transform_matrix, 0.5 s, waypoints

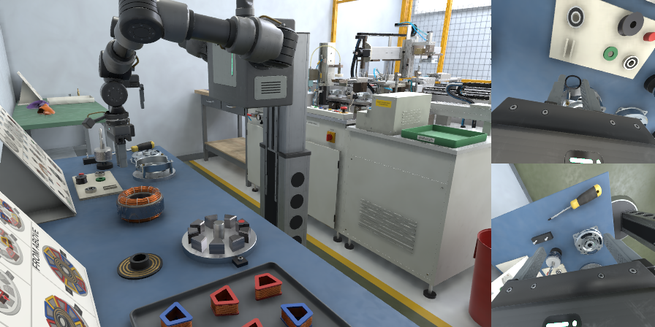R 440 -270 200, 0 0 -100, -100 0 0, 110. L 508 78 78, 0 1 -100, 12 -99 -1, 30. Base. Camera 595 1175 390, -40 -87 -30, -91 42 -1
right matrix: -0.002 -1.000 -0.001 0.440 -1.000 0.002 -0.004 -0.270 0.004 0.001 -1.000 0.200; gripper: 0.110
left matrix: 0.992 0.124 0.000 0.508 0.124 -0.992 0.007 0.078 0.001 -0.007 -1.000 0.078; gripper: 0.030
base: 0.000 0.000 0.000

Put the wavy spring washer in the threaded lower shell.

left matrix: 0.993 0.121 -0.002 0.412 0.121 -0.993 0.008 0.024 -0.001 -0.008 -1.000 0.083; gripper: 0.027
